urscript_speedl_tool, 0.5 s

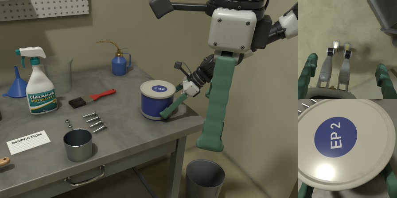R 88 591 948, -67 74 5, 7 0 100, 123. L 108 228 345, 0 100 0, 26 0 96, 124. Camera 627, 2 51 86, 100 -4 0

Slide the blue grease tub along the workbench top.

speedl(in_tool([0.005, 0.003, 0.005, 0.00, 0.00, 0.00]), a=5) # right
rq_move(0) # right
speedl(in_tool([0.000, 0.000, 0.000, 0.00, 0.00, 0.00]), a=5) # left
rq_move(0) # left
